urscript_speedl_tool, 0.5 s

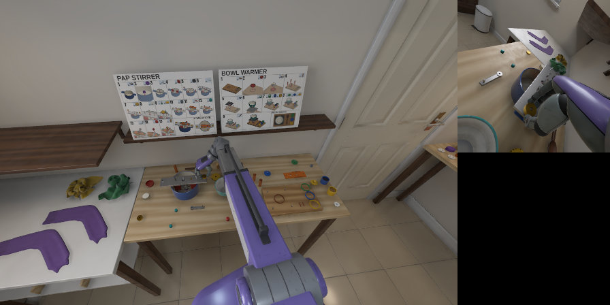R -141 783 634, 0 100 0, -97 0 -25, 21, tips 14 29 122, 23 65 123, 6 64 122, -9 31 75, -17 31 66. Base. Camera 892, 0 69 73, 100 0 0

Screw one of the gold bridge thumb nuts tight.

speedl(in_tool([0.001, -0.001, 0.000, 0.01, 0.00, 1.82]), a=5)
rq_move(241)
set_thumb([0.003, 0.009, -0.004])
set_index([0.000, -0.006, 0.000])
set_middle([0.000, -0.008, -0.003])
set_ring([0.000, -0.003, -0.011])
set_little([0.001, -0.003, -0.013])
set_base([0.000, 0.000, 0.000])
